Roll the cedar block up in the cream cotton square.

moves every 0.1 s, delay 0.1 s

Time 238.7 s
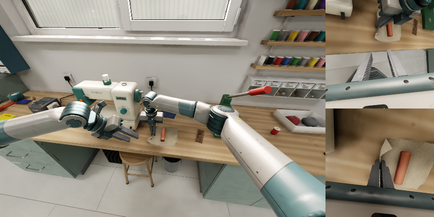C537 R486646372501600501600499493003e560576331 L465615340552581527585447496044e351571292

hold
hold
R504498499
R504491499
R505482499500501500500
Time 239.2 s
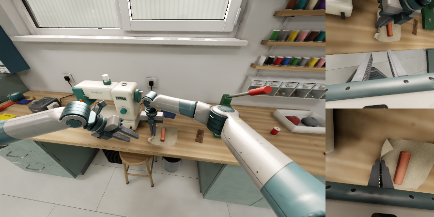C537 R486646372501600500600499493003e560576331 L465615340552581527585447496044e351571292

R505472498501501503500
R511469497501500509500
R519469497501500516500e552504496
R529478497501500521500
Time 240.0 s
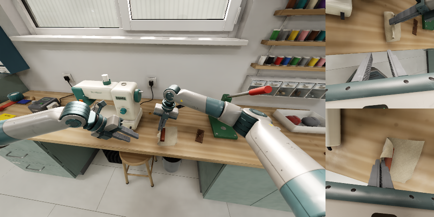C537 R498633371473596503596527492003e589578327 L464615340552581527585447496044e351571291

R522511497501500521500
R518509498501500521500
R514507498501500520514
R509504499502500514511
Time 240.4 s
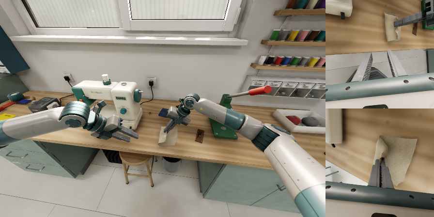C537 R505637370450586504586550493003e607590317 L464615340552581527585447496044e351571291

hold
hold
R502500498 L501500500500500500505
R508499498 L506503505500500498500e504502505
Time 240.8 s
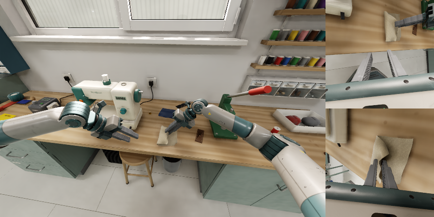C537 R507638370440580505579561494014e612595311 L464615340552581527585447496044e351571291

R516497497500500499510 L512507511500501496500e507506508
R519492498499500494500 L519512519500501494500e508512511
R516487498499500487525 L523516524500501492503
R501485500498500478500 L525519528500501491500
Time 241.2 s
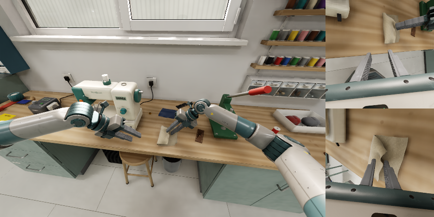C537 R511638370441581505580559494024e615594311 L467617343555579527582444496049e352573293

R486485503497500470512 L525518529500501491503
R474490505497500465500 L524518528501501491500
R471496505497500465500 L523517526501500491500
R476502504498500470500 L520514521501500492500
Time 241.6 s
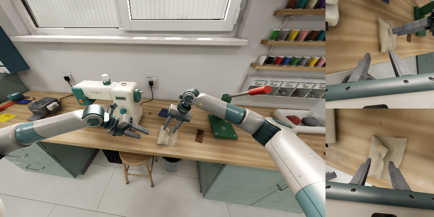C537 R509634371468595502594532492052e601580322 L476624353564573525576435495055e357580298

R483505502499500477500 L516510516500500494500
R492504501500500486500 L510505510
R497502500500500493500 L506501504501500498504
hold
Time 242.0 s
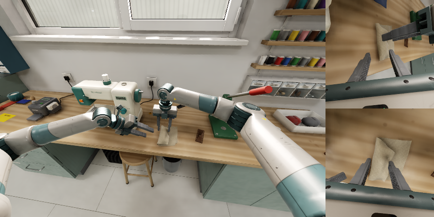C537 R502635372498600500600502492052e578571330 L482629360569568525571429495055e362585301

L501499499501500500497
hold
hold
hold
R499508498500500500505
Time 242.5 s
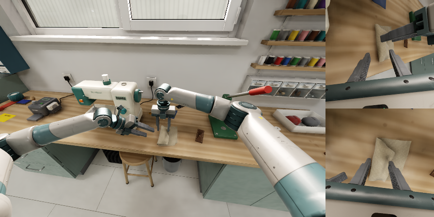C537 R502635372500600500600500492052e576571330 L482629360570567526570429494056e361586301

R497517498
R497523499500500500497
R499520499
R500512499
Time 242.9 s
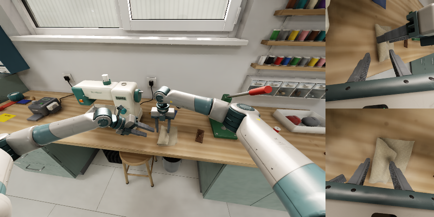C537 R501640372500600500600500492054e575573330 L482629360570567526570429494056e361586301

R501505499
R501501499
R501500499500500500486
hold
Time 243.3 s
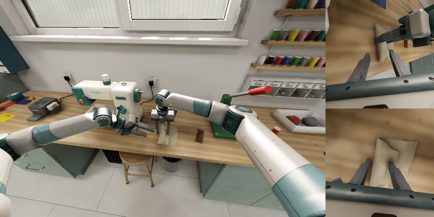C537 R501643372500600500600500492054e575575330 L482629360570567526570429494056e361586301

R501499499500500501490
R500498499500500501490
R501499499500500500493
hold
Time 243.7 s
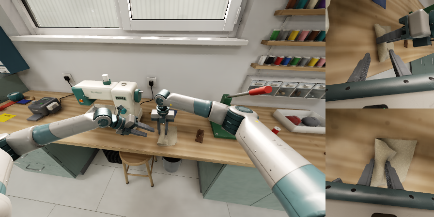C537 R501643372500600500600500492032e575575330 L482629360570567526570429494056e361586301

hold
hold
R502493499501500510500
R504486499502500521500
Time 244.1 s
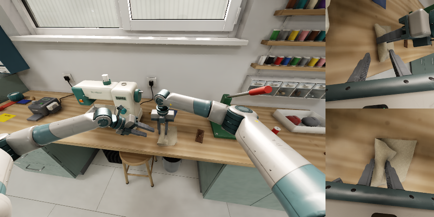C537 R501643372500600500600500492031e575575330 L482629360570567526570429494056e361586301

R507482498503500537500
R509481498504500549500
R513487498504500554500
R518492498505500552500 L501499499
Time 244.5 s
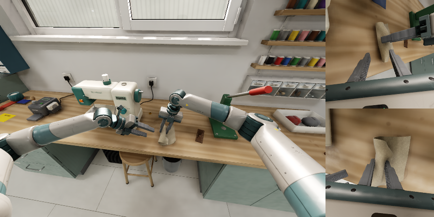C537 R502639371466594502594534493029e596583323 L482629360570567526570429494056e362586301

R525502498504501537500 L505501500498501501500
R527508499 L510503501497502501500
R513509500 L520506503494505502500
R495507500 L527509505493507503505
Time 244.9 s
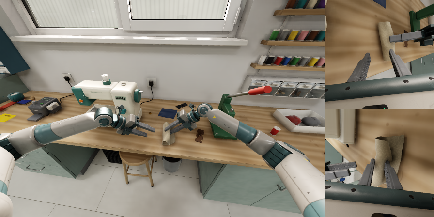C537 R509639371427568506567574495029e616602305 L483629361569568524571430494056e362586303

R482503501 L532510506491509504500
R480502501 L532509505491509504497
R485501500 L527507503493507503500e533502528
R492503499 L521505501495505502500
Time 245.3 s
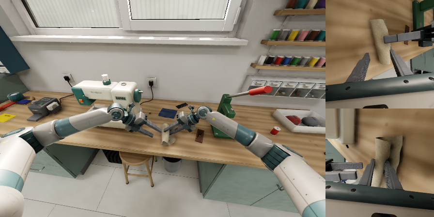C537 R506641372426567506567574495029e614604306 L493633363569572510573432495058e373589313

R496502499 L512502500
L506500500499502501500
hold
hold
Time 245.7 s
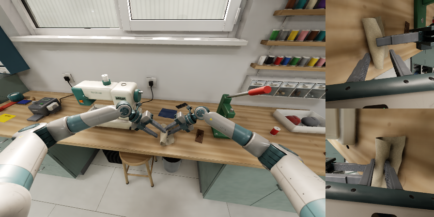C537 R503641372426567506567574495029e612604307 L498634363568574504574433494058e379589318

hold
L500499499
hold
L499499499
L499500500
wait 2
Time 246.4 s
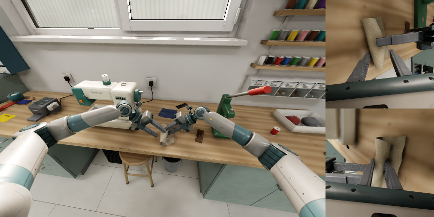C537 R503641372426567506567574495029e612604307 L498634364567574503574433494058e379589318

L500499499
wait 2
R500499499 L494494498501498500500
R501497499 L488490498503497500500
R502492498 L483486497504496500500
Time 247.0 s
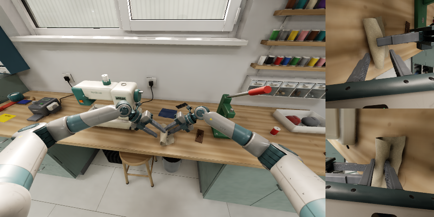C537 R503641372426567506567574495029e612604307 L497634363567574505574433494058e379589318

R503488498 L483485495504496499500
R504485499 L486487496504497499500
R505487499 L490491496503498500500
R504491499 L494495498
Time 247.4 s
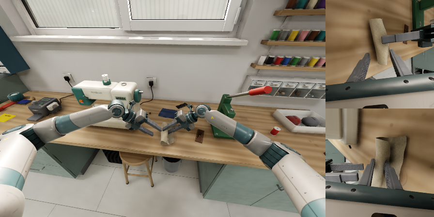C537 R504638372426567506567574495029e613603307 L491629362567573511574433494058e373586314

hold
L500498499
hold
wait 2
R501499499
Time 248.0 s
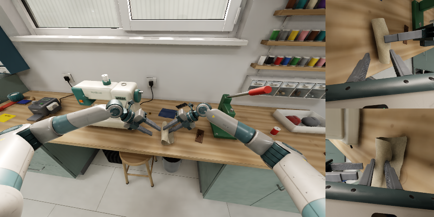C537 R505636372426567506567574495029e614602307 L490629362567573512574433494058e371585312

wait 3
L500498491501500504486
L501497483501499508468
L503497474505497513500
L506499470509495517483
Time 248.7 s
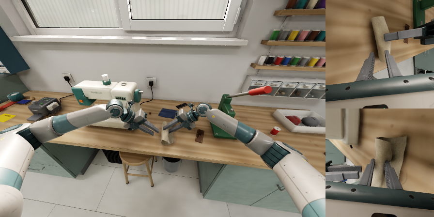C537 R505636372426567506567574495029e614602307 L490628360564576513577436494026e372584313

R499499499500500497500 L511501469513493519500
R498500499499500494500 L516502471514493519492
R496501499499500488500 L520504476515493519500
R494503500499500484500 L522506480515494519500
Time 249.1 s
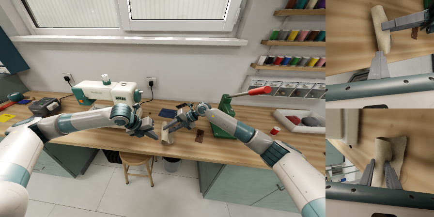C537 R505636372428569506569573494029e613600308 L493629350546585527589454493000e379583321

R491504500499500480500 L524508486516495518500
R490505500498500478500 L525509490517495517500e578507533
R489505500498500476500 L525509495518496515500e576505527
R489506500498500476500 L525509499517497514500
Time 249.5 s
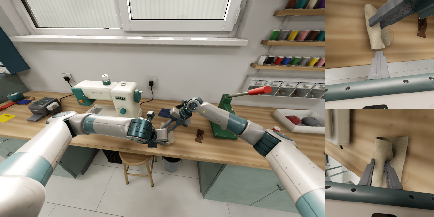C537 R502638372444583504582556494029e606592316 L501632345525586545597476492000e403585333

R489507500498500476500 L523508505516498513500e565498516
R489507500498500477500 L522508509515498512500e557490514
R489507500499500477500 L519507514514499509500e545488510
R490507499499500477500 L517507517511500507500e532492506
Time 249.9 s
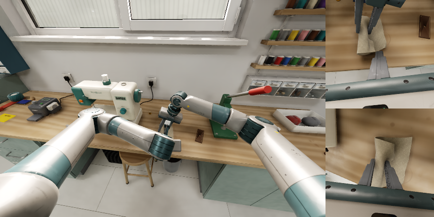C537 R498641372469595502595531492029e590583325 L510635346510578562599493492000e427585340

R491506499499500479500 L514507521508500504500e516497503
R493504500499500482500 L511506523505500501500
R495505499499500488500 L508506522
R497505500500500493516 L504505520
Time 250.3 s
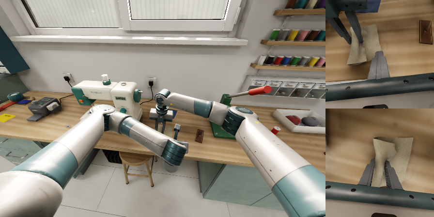C537 R495642372494600500599506492029e573576330 L515638353505571570600500492000e436583342

L502504516
R499502499500500499536 L502502512
R500496498
R501491498500500500523
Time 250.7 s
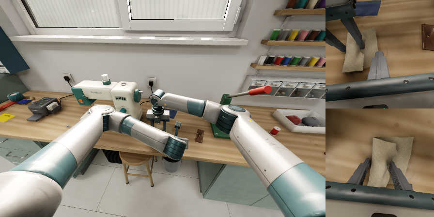C537 R494644372500600500600500492067e568575330 L516639359505571570600500492000e434583341

R502485499
R503483499
R503486499
L500499499
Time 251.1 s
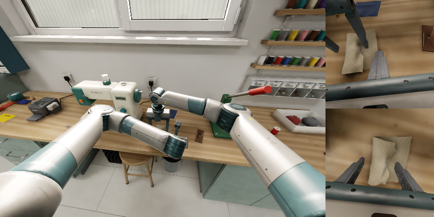C537 R495640372500600500600500492090e569573331 L516639360506571570600500492000e434583341

hold
hold
R499503499 L497501508503500502500
R499507499500500500503 L495504517506500504500e500497501
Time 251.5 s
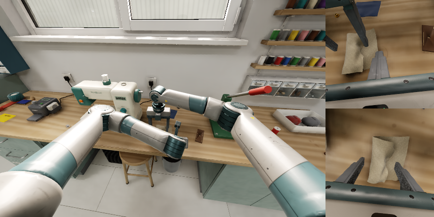C537 R495639372500600500600500492090e569572331 L516639360506571570600500492000e434583341

R497511499 L493507522509500505500e500498501
R496513500500500500496 L493509519509500505500
R496512500 L495509513508501504500
R497510499501500500497 L498508507505501503500
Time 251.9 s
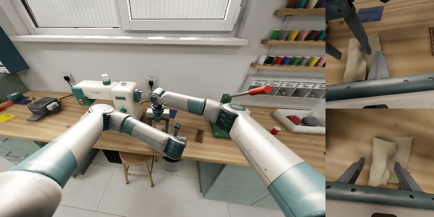C537 R494642372500600500600500492088e568573331 L514642367502564577600506492000e434582341

R497507499 L500506503503500502500
R497504499500500501489
R495502500
R493500500500500500490
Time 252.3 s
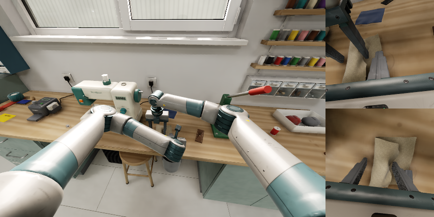C537 R493645373500600500600500492074e567575331 L514643369501561579599508493000e435584342

R491499500
R491498500501500500491
R491499500
R492499500500500500492
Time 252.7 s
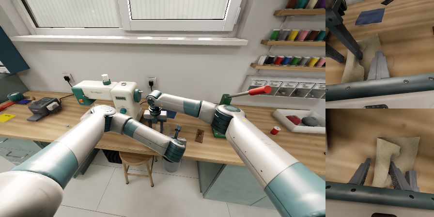C537 R489645373500600500600500492055e564575331 L514643369501561580599508493000e436584342

R493499500
R494499500
hold
hold
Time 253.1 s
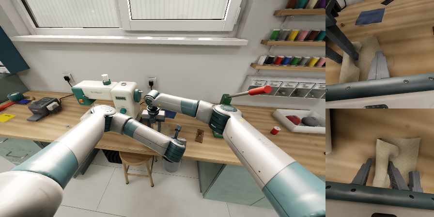C537 R487645373500600500600500492048e561575331 L514643369501561580599509493000e436584342

hold
R500499499500500501503
hold
R500499499500500501497
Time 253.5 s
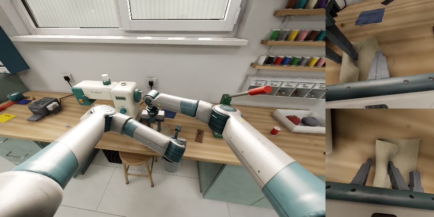C537 R487645373500600500600500492051e561575331 L514643369501561580599509493000e436584342

R500499499500500500500
hold
hold
hold
